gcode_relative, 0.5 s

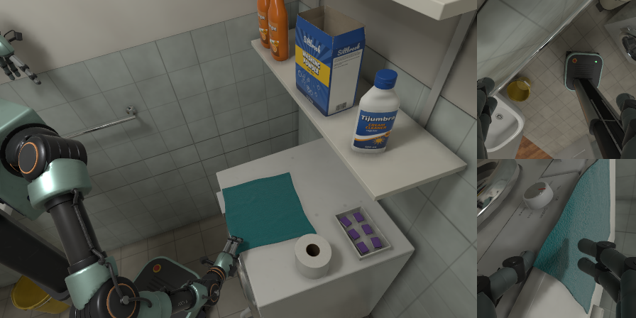R 251 -484 11, 83 10 -55, 54 6 84, 45, tips 0 -31 145, 12 31 147, -12 31 147. L 314 326 547, 0 0 -100, 0 -100 0, 126, tips 0 75 145, 12 -74 147, -12 -74 147. Camera -61 -830 954, 54 42 -73, 47 -87 -16

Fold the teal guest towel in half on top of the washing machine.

T1 G91 G1 X-2.1 Y1.9 Z3.1 A0.0 B0.0 C0.0 S27.4
T1 M100 (thumb) 0.0 7.5 0.0
T1 M100 (index) 0.0 -7.2 0.0
T1 M100 (middle) 0.0 -7.1 0.0
T2 G91 G1 X-0.4 Y0.3 Z0.0
